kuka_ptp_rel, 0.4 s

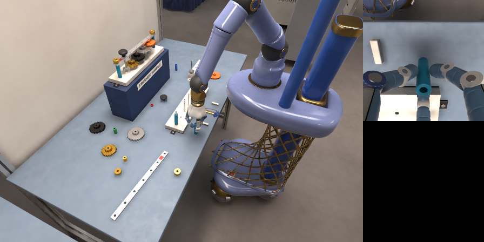R joints -60 39 -4 118 6 23 -11, 280 334 51, 0 0 -100, 46 89 0, 19, tips 0 -17 147, 15 9 147, -16 9 147. Torso joints 589. Base. Camera 14 1005 822, 32 -62 -71, -89 -45 0

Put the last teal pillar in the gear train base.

GRIP(0.1)
SET_thumb({thumb_x 0.0, thumb_y 7.2, thumb_z -3.4})
SET_index({index_x -9.6, index_y -5.6, index_z -5.3})
SET_middle({middle_x 9.6, middle_y -4.4, middle_z -5.3})
